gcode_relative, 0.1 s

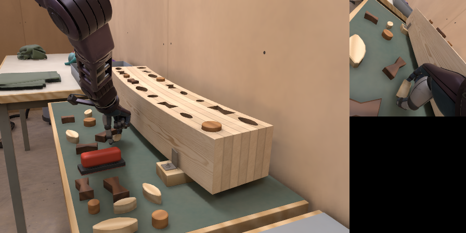R 335 -218 786, 2 -4 -100, 89 46 0, 27, tips 13 12 104, 12 66 105, 5 37 54, -8 34 48, -18 35 44. Base. Camera -178 -921 1126, 70 64 -31, 68 -73 1

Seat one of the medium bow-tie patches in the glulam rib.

G91 G1 X-1.2 Y-1.9 Z0.2 A-3.2 B-1.5 C0.4 S11.6
